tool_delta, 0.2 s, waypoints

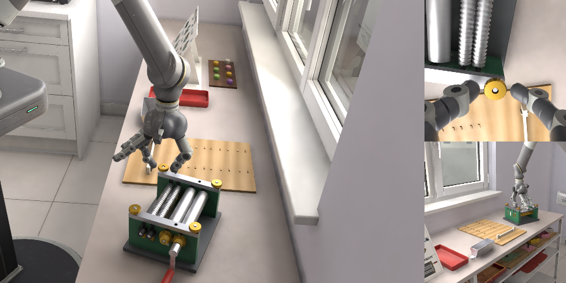R -62 706 960, 0 100 0, -98 0 19, 37, tips 0 -31 176, 30 123 159, 0 29 178, -30 122 159. Base. Camera 858, 6 54 84, 99 -10 0

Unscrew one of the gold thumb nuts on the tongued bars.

R500500500500500500489t500504500i500502498m500495499r500504496 B500500500
